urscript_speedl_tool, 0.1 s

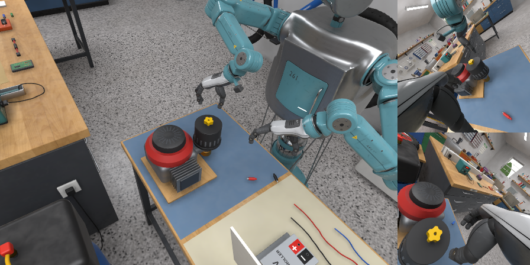R 66 598 723, -1 100 0, -93 0 38, 58, tips 14 10 124, 22 83 125, 4 84 125. L 258 593 514, -10 99 3, 94 11 -32, 96, tips 15 21 118, 21 -115 119, 4 -116 120. Base. Camera 846, 3 72 69, 100 -4 0

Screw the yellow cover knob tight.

speedl(in_tool([-0.105, 0.021, -0.033, 0.01, -0.01, -0.66]), a=5) # right
rq_move(95) # right
set_thumb([0.000, 0.000, 0.000]) # right
set_index([0.000, 0.000, 0.000]) # right
set_middle([0.000, 0.000, 0.000]) # right
speedl(in_tool([0.000, 0.000, 0.000, 0.00, 0.00, 0.00]), a=5) # left
rq_move(0) # left
set_thumb([0.000, 0.000, 0.000]) # left
set_index([0.000, 0.000, 0.000]) # left
set_middle([0.000, 0.000, 0.000]) # left
set_base([0.000, 0.000, 0.00])
